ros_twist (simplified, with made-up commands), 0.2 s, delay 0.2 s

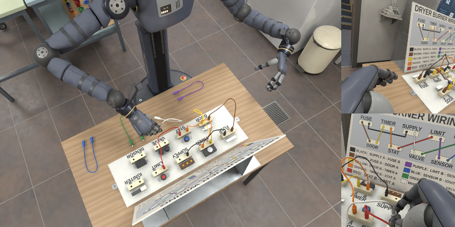R 507 -294 129, 19 48 -86, 98 -3 20, 1, tips 15 35 125, 16 57 126, 7 45 63, -10 42 56, -22 42 51. L 539 236 139, -15 -79 -59, -96 25 -9, 96, tips 15 12 123, 21 -106 124, 4 -106 125, -13 -107 122, -28 -104 102. Camera 941 -442 1131, -42 20 -89, 51 86 -4

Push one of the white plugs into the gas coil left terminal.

right_twist: {linear: {x: 0.069, y: -0.004, z: -0.061}, angular: {x: 0.29, y: 0.04, z: -0.02}}
right_gripper: {position: 0.000}
right_thumb: {thumb_x: 0.006, thumb_y: -0.001, thumb_z: 0.004}
right_index: {index_x: 0.000, index_y: 0.000, index_z: 0.000}
right_middle: {middle_x: 0.000, middle_y: 0.000, middle_z: 0.000}
right_ring: {ring_x: 0.003, ring_y: 0.007, ring_z: -0.003}
right_little: {little_x: 0.000, little_y: 0.000, little_z: 0.000}
left_twist: {linear: {x: 0.000, y: 0.000, z: 0.000}, angular: {x: 0.00, y: 0.00, z: 0.00}}
left_gripper: {position: 0.096}
left_thumb: {thumb_x: 0.000, thumb_y: 0.000, thumb_z: 0.000}
left_index: {index_x: 0.000, index_y: 0.000, index_z: 0.000}
left_middle: {middle_x: 0.000, middle_y: 0.000, middle_z: 0.000}
left_ring: {ring_x: 0.000, ring_y: 0.000, ring_z: 0.000}
left_little: {little_x: 0.000, little_y: 0.000, little_z: 0.000}
